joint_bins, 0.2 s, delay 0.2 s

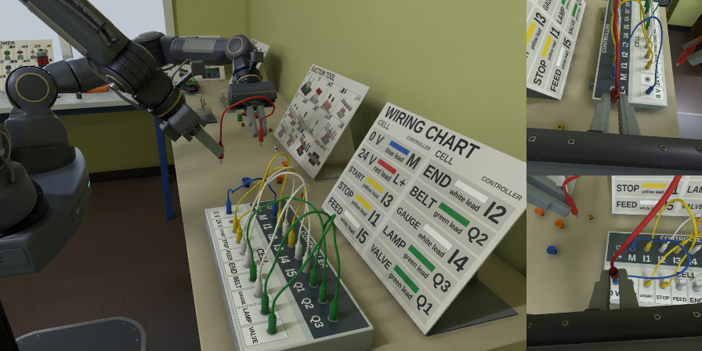R joints -70 30 -66 126 75 8 -73, 476 -133 986, 63 11 -77, 17 -99 0, 10. L joints 19 70 68 69 -44 61 -52, 592 -38 984, 3 -71 -71, -100 -4 0, 10. Torso joints 505. Base. Camera 394 -872 1267, 22 88 -42, 97 -24 0

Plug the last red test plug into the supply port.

181 115 187 137 104 99 145 0 128 132 125 129 126 122 128 0 128 128 128 128
